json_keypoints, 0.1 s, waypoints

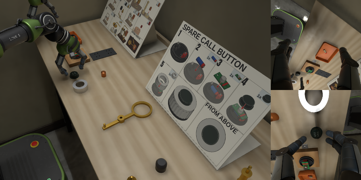R 421 -73 38, 0 0 -100, -100 6 0, 52, tips 0 -35 146, 12 35 147, -12 34 147. L 416 249 117, 0 0 -100, 94 35 0, 126, tips 0 75 145, 12 -74 147, -12 -74 147. Base. Camera 202 -907 683, 39 62 -68, 84 -54 0
{"right": {"points": [420.8, -73.4, 158.2, 456.6, -75.8, 38.1, 384.7, -71.2, 38.2], "thumb": [0.0, -34.6, 145.5], "index": [11.5, 34.7, 146.6], "middle": [-11.5, 34.4, 146.6]}, "left": {"points": [416.8, 249.6, 237.1, 484.7, 275.0, 116.7, 347.9, 223.8, 117.4], "thumb": [0.0, 75.4, 145.3], "index": [11.5, -74.2, 146.7], "middle": [-11.5, -73.9, 146.6]}, "base": [0.0, 0.0, 0.000]}

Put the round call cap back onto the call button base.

{"right": {"points": [419.8, -76.0, 154.6, 452.2, -78.3, 34.6, 387.3, -74.2, 34.6], "thumb": [0.0, -32.6, 145.5], "index": [11.5, 31.1, 146.5], "middle": [-11.5, 30.8, 146.6]}, "left": {"points": [416.5, 249.4, 237.1, 484.5, 275.3, 116.9, 348.1, 222.9, 117.3], "thumb": [0.0, 74.5, 145.5], "index": [11.5, -73.7, 146.8], "middle": [-11.5, -73.5, 146.7]}, "base": [-0.3, -0.1, 0.000]}
